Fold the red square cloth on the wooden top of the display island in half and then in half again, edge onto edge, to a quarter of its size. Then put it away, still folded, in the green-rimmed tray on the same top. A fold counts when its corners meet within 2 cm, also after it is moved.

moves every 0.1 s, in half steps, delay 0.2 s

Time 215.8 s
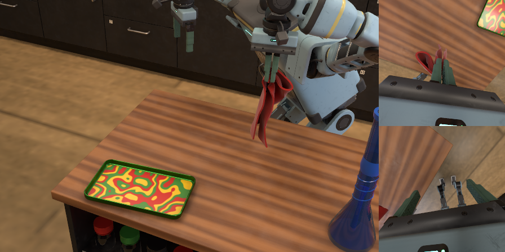C535 R498675620500600500465500594110e496637696 L556656529498599490403500523005e628632534

hold
hold
hold
hold
hold
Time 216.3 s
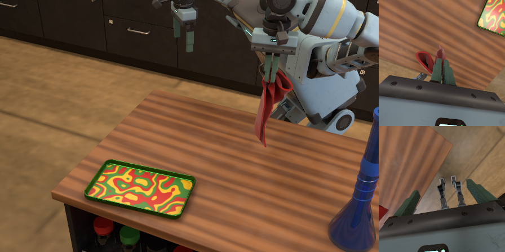C535 R498675620500600500465500594110e496637696 L556656529498599490403500523005e628632534

hold
hold
hold
hold
hold
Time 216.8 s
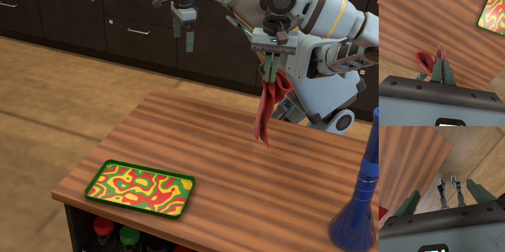C535 R498675620500600500465500594110e496637696 L556656529498599490403500523005e628632534

hold
hold
hold
hold
hold
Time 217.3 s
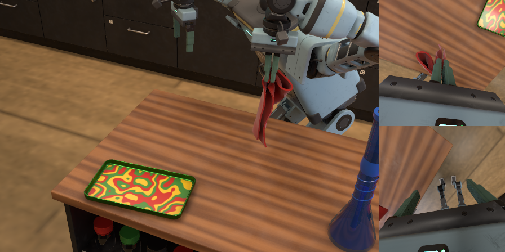C535 R498675620500600500465500594110e496637696 L556656529498599490403500523005e628632534

hold
hold
hold
hold
hold
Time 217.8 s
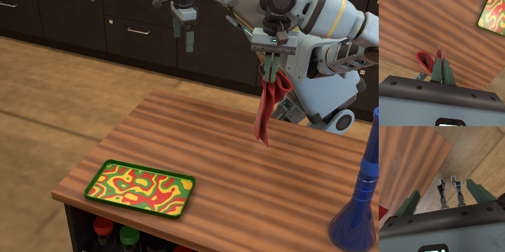C535 R498675620500600500465500594110e496637696 L556656529498599490403500523005e628632534

hold
hold
hold
hold
hold
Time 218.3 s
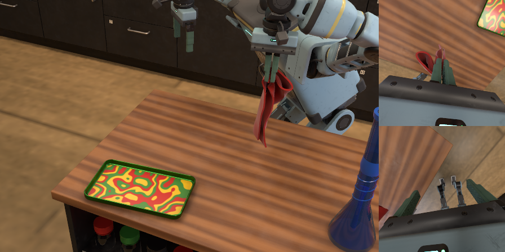C535 R498675620500600500465500594110e496637696 L556656529498599490403500523005e628632534

hold
L498516499e504498501
L493534496502502500500e507498502
L484548496
L477554498
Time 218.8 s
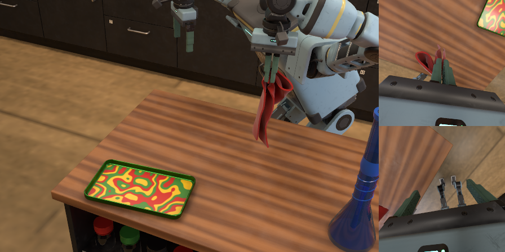C535 R498675620500600500465500594110e496637696 L555659528498599490403500524005e628631534

L468554496500500498500
L462552495499500496500
L458550496499500496500
L454548497499500496500
L454546497
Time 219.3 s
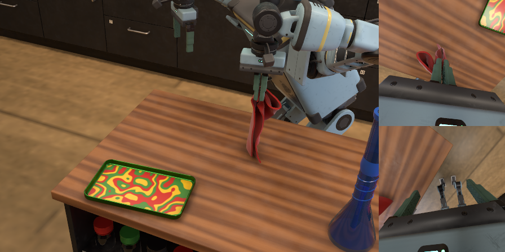C535 R498675620500600500465500594110e496637696 L547673527500600490403503524005e622631532

L452544498500500498500
L452544498499500496500e448498497
L452544498e445504495
L451544500497500497500e444502500
L452540504497500497500
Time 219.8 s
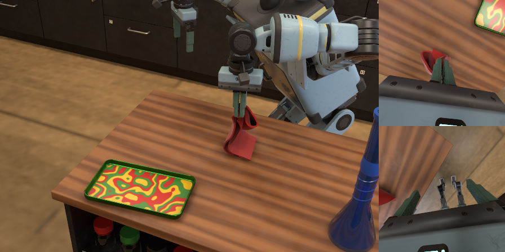C535 R498675620500600500465500594110e496637696 L535685526504599489403506524005e608630532

L449536511499500494500
L446532514499498494500
L444532514499498494500e428514508
L446532514498500492500e431532497
L448536515498500492500e433540495
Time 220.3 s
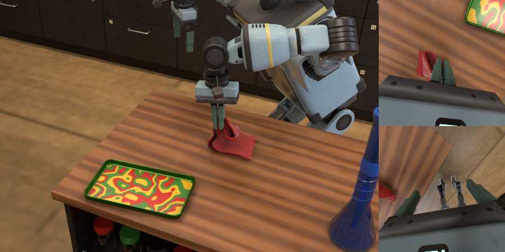C535 R498675620500600500465500594110e496637696 L522694528508599488403511523005e593629534

L449536517498500492500e435542498
L452540521498498492500e436544502
L454540520498498492500e439544505
L455544520499500494500e441548505
L459544517499500494500e445544510
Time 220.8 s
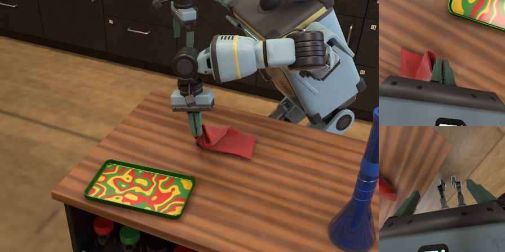C535 R498675620500600500465500594110e496637696 L508703532516598486404518522005e575639534

L466540513499500494500e454538512
L474530511499500494500e461536510
L485516506
hold
L500500500
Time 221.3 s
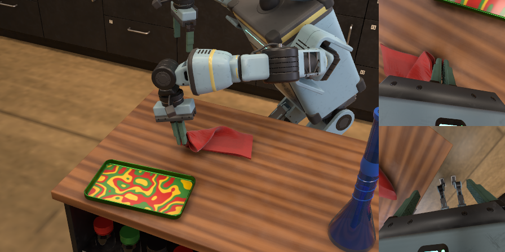C535 R498675620500600500465500594110e496637696 L497714537522596485406525521004e561651537

hold
L500500500498500500500
L502496500492498502500
L502490500485498504500
L502484501479500507500e510486499
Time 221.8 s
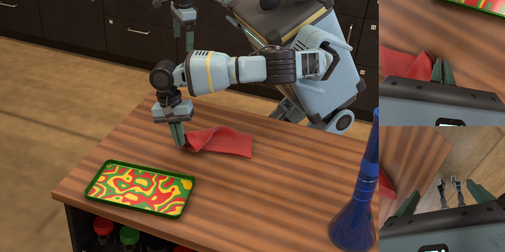C535 R498675620500600500465500594110e496637696 L497714537521596483405525520004e561651537

L505480503473502509500e511492495
L504480501471500509500e508492498
L504480501469500510500
L505482503469500510500
L505484503469502510500
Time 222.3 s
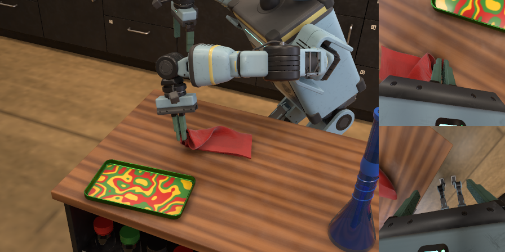C535 R498675620500600500465500594110e496637696 L498710537514591460403521515004e563647537

L505486503471502507500e498488509
L505486503471500507500e494496508
L503488503471500509500e491500506
L503488503469500510500e490508502
L503490505469500510500e485520500
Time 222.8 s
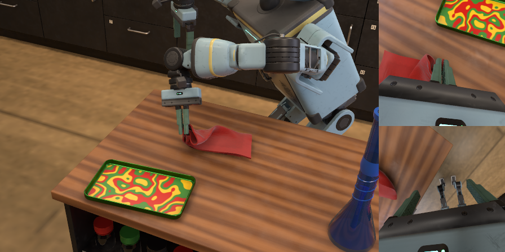C535 R498675620500600500465500594110e496638696 L500706537507578438402517511004e563644539

L505492505469500508500e486528495
L503494503475502506500e486530495
L502496501479500505500e489524497
L502498500486500503500
L500500502
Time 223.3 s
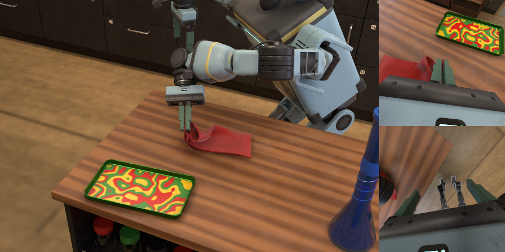C535 R498675620500600500465500594110e496637696 L500704538501560420401512508004e560649538

hold
hold
hold
L495506497510500498500
L493512496519500495500
L490518494525498494500
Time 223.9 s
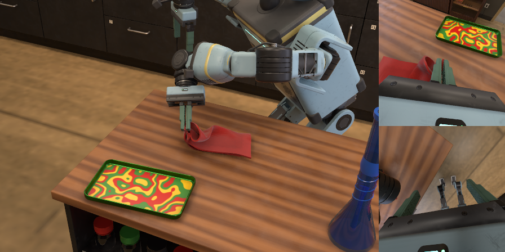C535 R498675620500600500465500594110e496637696 L500704539500557418401512508004e559651538

L488522495529498493500e507520486
L485524498531498492500
L487526497533498492500
L485526498533500492500
L485526498531500492500
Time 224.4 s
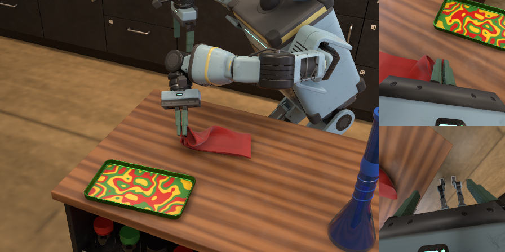C535 R498675620500600500465500594110e496637696 L498708538505574433402516510004e560654536

L485526498531500492500
L485524498531500492500
L487522497527500493500
L489516499519500495520
L490508501512502497500
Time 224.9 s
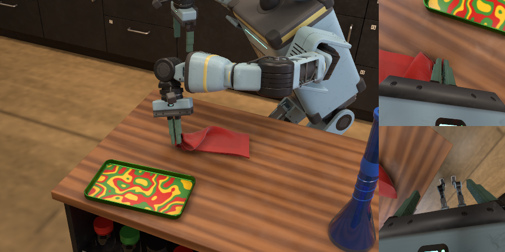C535 R498675620500600500465500594110e496637696 L493716537512591460403520515004e559660535

L490500502504502499520
L494496501
L496494501
hold
hold
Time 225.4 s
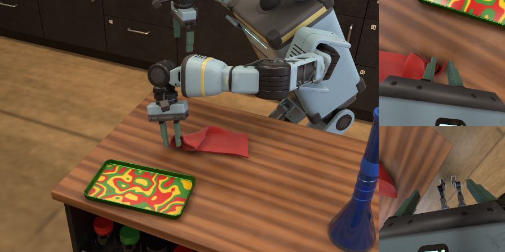C535 R498675620500600500465500594110e496637696 L491717537514593467404520518026e558660535

hold
L499486494503496503500e507504494
L496472485508494506497
L499470473513490509500
L506474467514488513497
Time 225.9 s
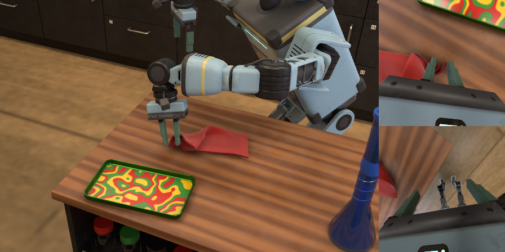C535 R498675620500600500465500594110e496637696 L491714536512595470403518516025e559660535

L519482460514484513500
L535486458513482511497
L544494462513480509500
L546500470515480509500
L547506475515478509500
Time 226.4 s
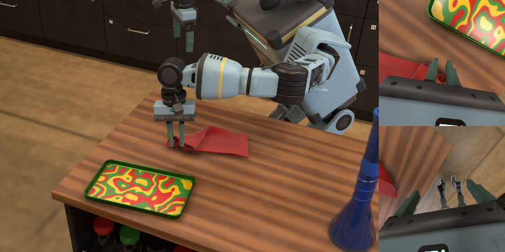C535 R498675620500600500465500594110e496637696 L496709527506598482400507505019e567660529

L548512479512478507497e559522471
L544518485510480506500
L534518489507484504500
L519510495504492501500
hold
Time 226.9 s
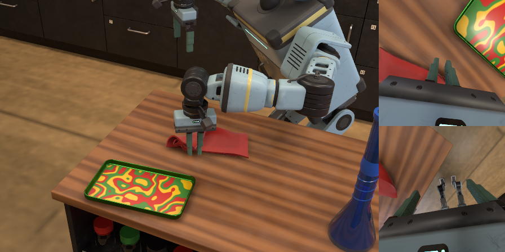C535 R498675620500600500465500594110e496637696 L508712521501600494401500486016e583664521

hold
hold
L500516508502500501500
L499528519504502501500
L497526536506500500500
L494516551506498500500
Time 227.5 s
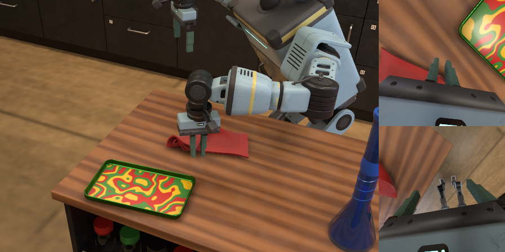C535 R498675620500600500465500594110e496637696 L509714521501600495401500484016e586665520

L493506560506496500500
L491500562504494501500e485504504
L489494563
L487492561500496500500
L487488561
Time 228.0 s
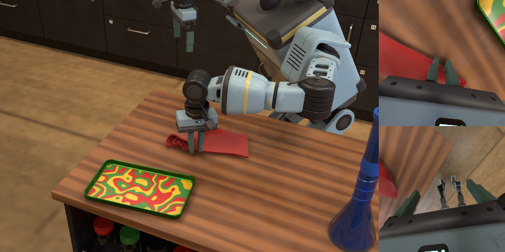C535 R498675620500600500465500594110e496637696 L508718534500600500402500481016e583666521

L487490561
L486488559
L486486559e472494513
L487482563501502504500
L489478561501504504503
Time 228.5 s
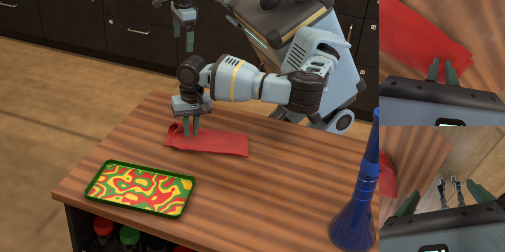C535 R498675620500600500465500594110e496637696 L504715552500600499402500480016e574662525

L492466543501508504500
L495458520500514506507
L500456502499518504500
L505460495500518502500
L505476495500512502500
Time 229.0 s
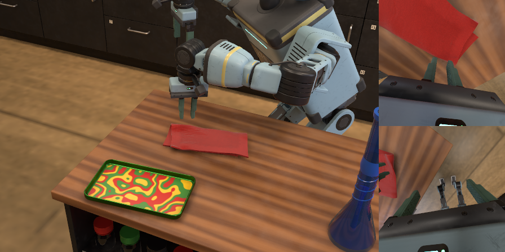C535 R498675620500600500465500594110e496637696 L502706563496600499401496488024e572657527

hold
L500500500
hold
L499500496500498500518e500508498
L494502475500490498500
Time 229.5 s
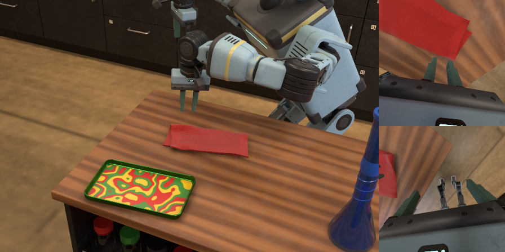C535 R498675620500600500465500594110e496637696 L502702562495600500400495495024e573656527

L486506452501482496500
L479510435500476494500
L479518425500472494500
L479532427500470494500e493522498
L483544432500470494500
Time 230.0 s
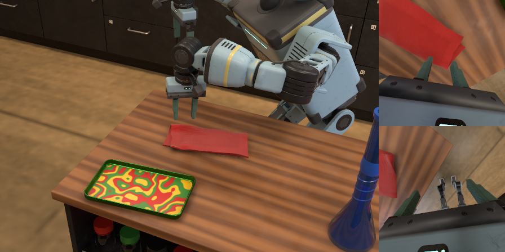C535 R498675620500600500465500594110e496637696 L499704552498600500402498481042e573657527

L487546450501474496500
L492540469500480498500
L497524486500490498500
L499510496
L500500500500500500500
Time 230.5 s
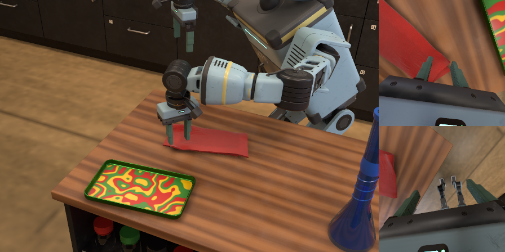C535 R498675620500600500465500594110e496637696 L496714538503600501409503458042e570663527

L500500500
hold
L500504500
L500510500
L500512500
L500512500
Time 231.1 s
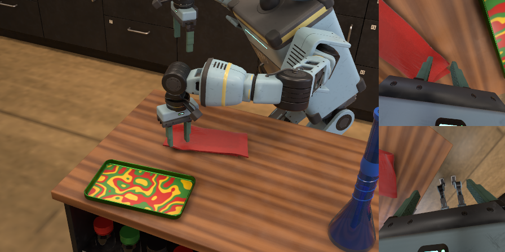C535 R498675620500600500465500594110e496637696 L496715538503600501409503458042e570663527

L500512500
L500512500
L500510500
L500512500
L500512500
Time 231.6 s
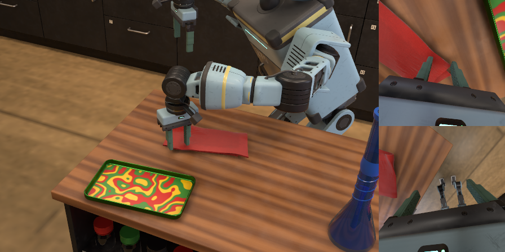C535 R498675620500600500465500594110e496637696 L496718538503600501409503458042e570664526

L500512500
L500512500
L500512498
L500500500
hold
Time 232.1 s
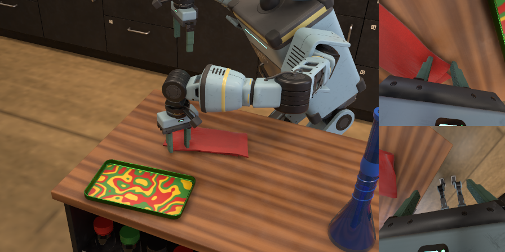C535 R498675620500600500465500594110e496637696 L496720538503600501409503458042e570665526

hold
hold
hold
hold
L500504500500500502490
L502504500500500500490
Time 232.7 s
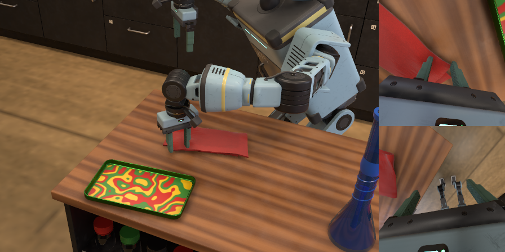C535 R498675620500600500465500594110e496637696 L496720538503600501409503458042e570665526

L507504502500500500490
L509504504500500498490
L512504505501500498490
L511504503501500498490
L509504502501500498490
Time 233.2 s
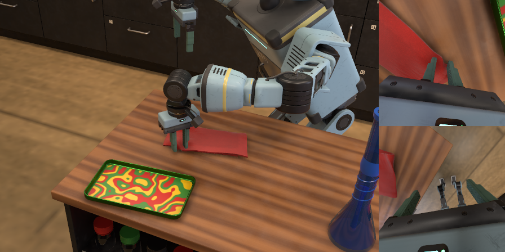C535 R498675620500600500465500594110e496637696 L497720539503600501409504458021e571664526

L502504501500500498494
L500504500500500498494
hold
hold
hold
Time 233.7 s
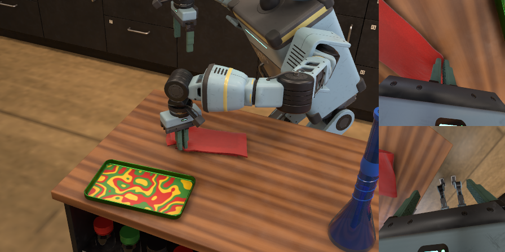C535 R498675620500600500465500594110e496637696 L498720539505600502409505458006e571664526

hold
L500504500500498500490
hold
hold
L500494500
L500484500
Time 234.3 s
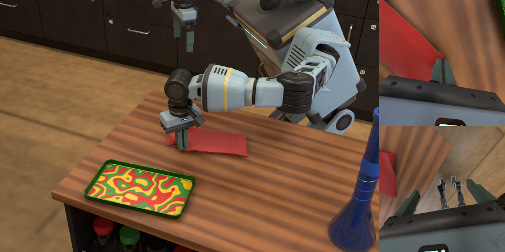C535 R498675620500600500465500594110e496637696 L498720539505600502410505458005e571664526

L500486500
hold
L500498500
hold
L500498500499500502500
L502490501496502509500
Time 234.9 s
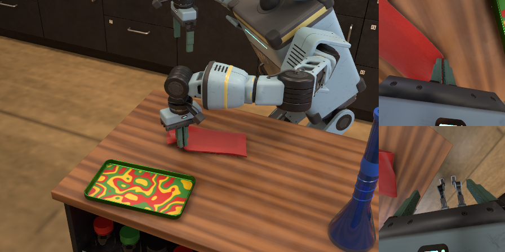C535 R498675620500600500465500594110e496637696 L498718539505600502410506458004e572663526

L503478505494502516500
L504466509496502509500
L505460511501502498500e500492502
L502460514504504493500
L498464517502510493500
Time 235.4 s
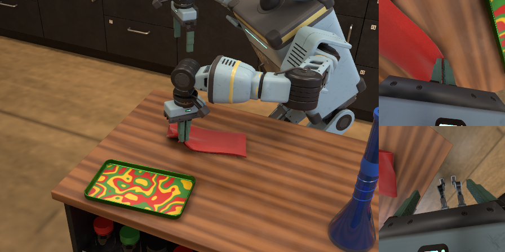C535 R498675620500600500465500594110e496637696 L499712541498600499409498459004e575661525

L499468519502512493500
L498474515501512496500
L498486509501508498500
hold
L500500500500502500500
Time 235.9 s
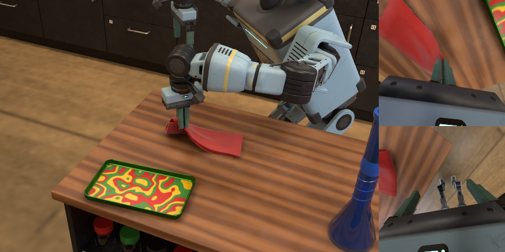C535 R498675620500600500465500594110e496637696 L499704545504600502406504467004e572658527

hold
hold
L493510496501498496500
L487522491500496494500
L482532486500494494500
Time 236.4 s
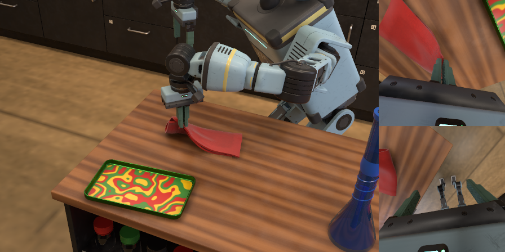C535 R498675620500600500465500594110e496637696 L499704545504600502405504468004e571657527

L481536484503494495500
L482540486503492495500
L484542487501492496500
L487536491501494498500e485522504
L492528492501494498528
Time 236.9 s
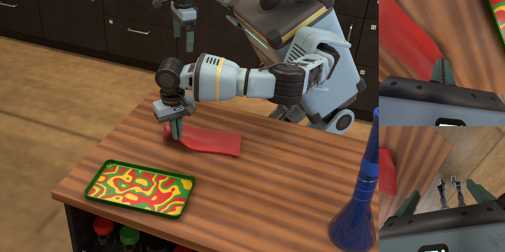C535 R498675620500600500465500594110e496637696 L494714541510599504408511462004e565661530

L490516492
L486504493498498500523
L486492495499500502500
L488482495497502505500
L495464497498506507500
